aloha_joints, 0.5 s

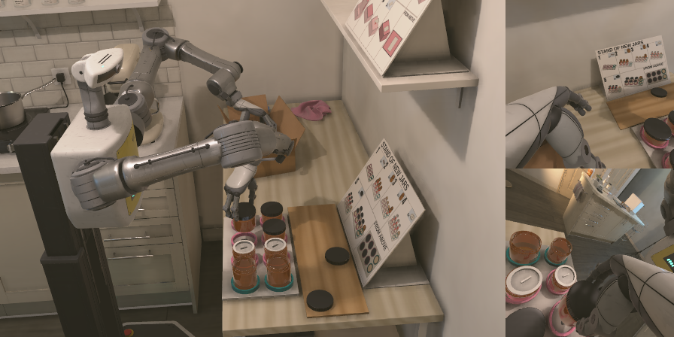R joints 106 29 -105 92 -53 90 21, 450 -11 157, 0 10 -99, -67 -74 -8, 65, tips 12 11 134, 26 92 135, 7 92 135, -11 46 60. L joints 96 107 -99 126 -95 36 -120, 495 314 231, 5 -39 -92, -99 -13 0, 93, tips 10 3 134, 26 -106 135, 7 -106 135, -11 -44 71. Torso joints 718. Base. Camera 540 -1390 1101, -3 86 -50, 100 1 -5
[1.674, 1.861, -1.736, 2.200, -1.658, 0.632, -2.094, 0.89, 0.010, 0.003, 0.134, 0.026, -0.106, 0.135, 0.007, -0.106, 0.135, -0.011, -0.044, 0.071, 1.856, 0.506, -1.832, 1.609, -0.921, 1.564, 0.374, 0.63, 0.012, 0.011, 0.134, 0.026, 0.092, 0.135, 0.007, 0.092, 0.135, -0.011, 0.046, 0.060, 0.718, 0.000, 0.000, 0.000]

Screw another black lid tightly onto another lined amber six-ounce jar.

[1.764, 1.540, -1.634, 2.419, -2.065, 0.758, -1.245, 0.89, 0.010, 0.003, 0.134, 0.026, -0.106, 0.135, 0.007, -0.106, 0.135, -0.011, -0.044, 0.071, 1.885, 0.764, -1.753, 1.973, -1.401, 1.397, -0.226, 0.48, 0.015, 0.050, 0.126, 0.024, 0.072, 0.133, 0.007, 0.073, 0.132, -0.011, 0.045, 0.061, 0.717, 0.000, 0.000, 0.000]
